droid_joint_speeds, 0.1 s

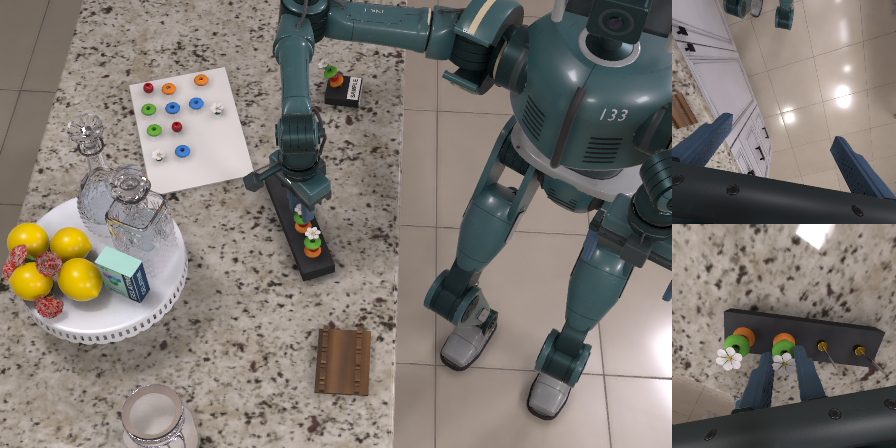R joints 104 64 -95 100 -83 96 53, 451 -338 97, 0 0 -100, -29 -96 0, 24. L joints 135 35 -99 77 -56 115 -133, 434 207 353, 0 0 -100, 0 100 0, 110. Torso joints 376. Base. Camera 1266 259 1526, -48 -31 -83, -55 84 0

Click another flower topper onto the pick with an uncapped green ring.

[0.04, 0.00, 0.03, -0.01, 0.04, 0.07, 0.00, 0.88, -0.01, -0.01, 0.00, -0.02, 0.00, 0.00, -0.01, 0.00, 0.001, 0.000, 0.000, 0.00]
